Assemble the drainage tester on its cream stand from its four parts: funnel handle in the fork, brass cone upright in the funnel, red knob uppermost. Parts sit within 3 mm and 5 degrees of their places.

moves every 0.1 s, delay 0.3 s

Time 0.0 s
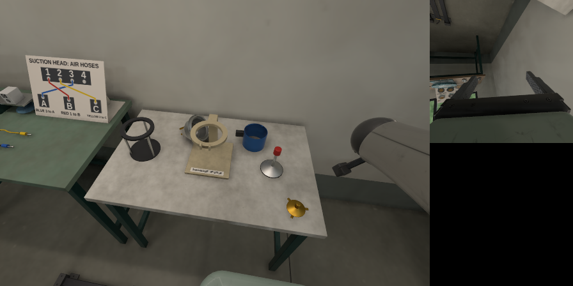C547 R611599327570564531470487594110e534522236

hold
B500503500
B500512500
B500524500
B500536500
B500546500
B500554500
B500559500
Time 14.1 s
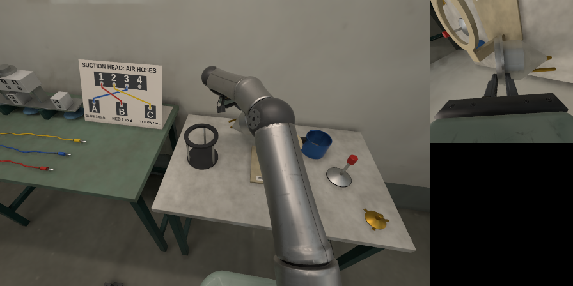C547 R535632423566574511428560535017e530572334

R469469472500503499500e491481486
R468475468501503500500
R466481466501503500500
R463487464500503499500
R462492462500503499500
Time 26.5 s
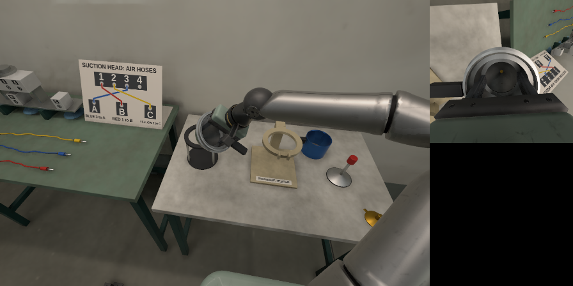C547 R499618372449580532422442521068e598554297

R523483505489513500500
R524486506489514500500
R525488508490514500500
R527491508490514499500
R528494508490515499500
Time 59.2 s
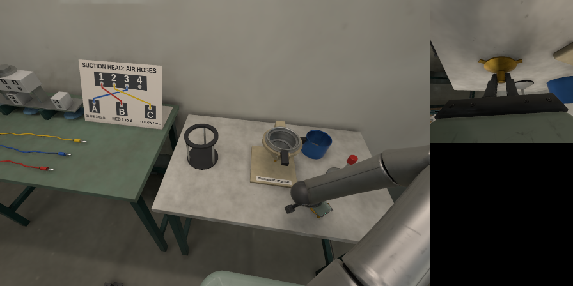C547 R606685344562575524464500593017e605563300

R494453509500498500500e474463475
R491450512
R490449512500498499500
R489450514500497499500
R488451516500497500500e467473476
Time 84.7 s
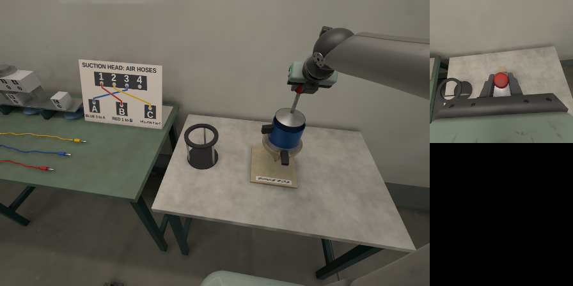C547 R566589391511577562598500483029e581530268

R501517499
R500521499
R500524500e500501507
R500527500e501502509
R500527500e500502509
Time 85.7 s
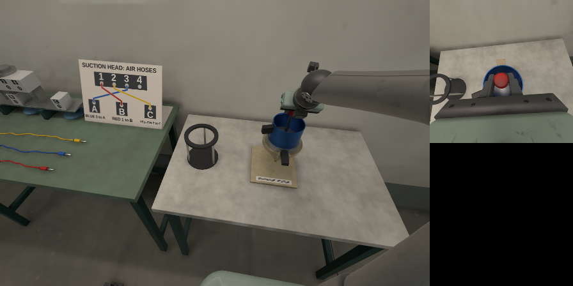C547 R567612391511578562598500482029e580531274

Re500500501
R500502500
hold
R500499500500500500500
hold
hold
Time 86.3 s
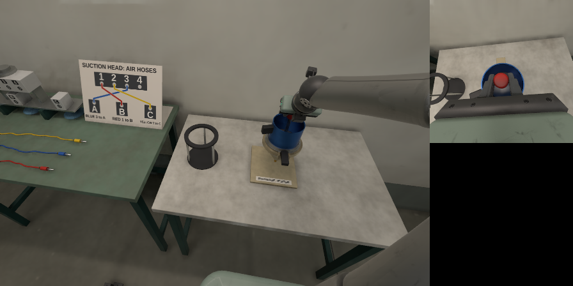C547 R566614391511578562598500483029e580531274

hold
R500500500500500500526
hold
hold
hold
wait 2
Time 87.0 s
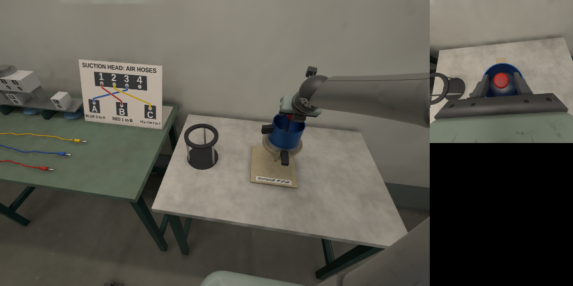C547 R566614391511578562598500483055e580531274

R499495495
R498487489500500500504
R497478481
R496473474500500500508e493491467
R494473466e505496461
R494476461500500500510e513502458
R494481462e513505461
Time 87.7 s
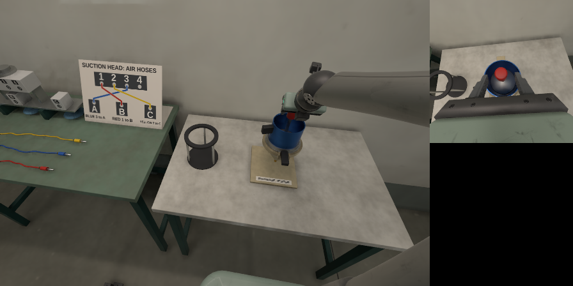C547 R565605383511578562598500483067e577528264

R493485467500500500503
R495490477
R498495486
R499498494
hold
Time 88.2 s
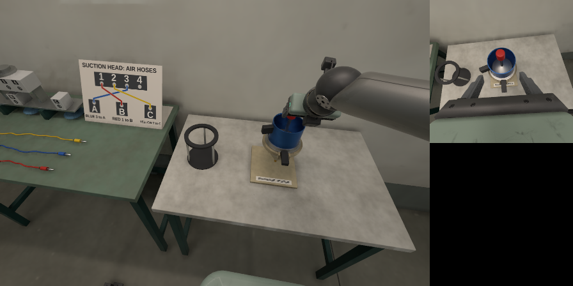C547 R562595365512577562598499482080e583530245

hold
R499500500
hold
R500500500
hold
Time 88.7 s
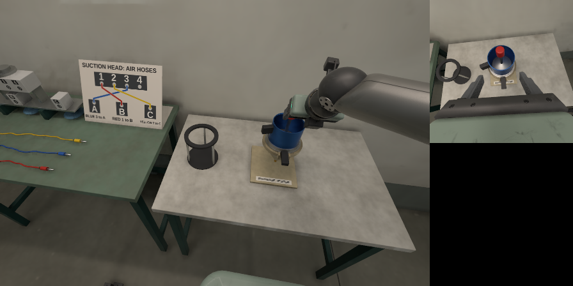C547 R562595363511578562598500482080e584530243

hold
hold
hold
hold
hold
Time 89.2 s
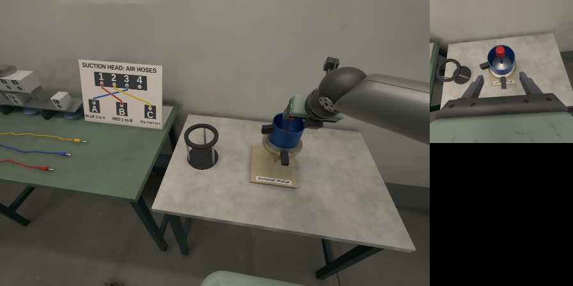C547 R562595363511578562598500482080e584530243

done
